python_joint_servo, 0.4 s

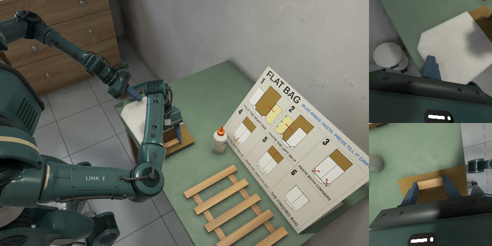R joints 58 17 -69 84 47 -114 -34, 475 -129 37, 0 -36 -93, -100 -1 0, 59. L joints 52 56 -84 114 35 -35 -144, 474 138 22, 55 -45 -70, -64 -77 0, 0. Torso joints 389. Base. Camera 239 -613 837, 32 53 -79, 86 -51 1
right.servo_j([1.012, 0.303, -1.207, 1.475, 0.822, -1.992, -0.591])
right.gripper.move(0.059)
left.servo_j([0.915, 0.977, -1.460, 1.985, 0.604, -0.616, -2.511])
left.gripper.move(0.000)
torso.move(0.389)
base.move(0.000, 0.000, 0.000)

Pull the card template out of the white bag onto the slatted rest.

right.servo_j([1.044, 0.373, -1.249, 1.505, 0.880, -1.949, -0.591])
right.gripper.move(0.049)
left.servo_j([0.915, 0.974, -1.461, 1.982, 0.605, -0.618, -2.511])
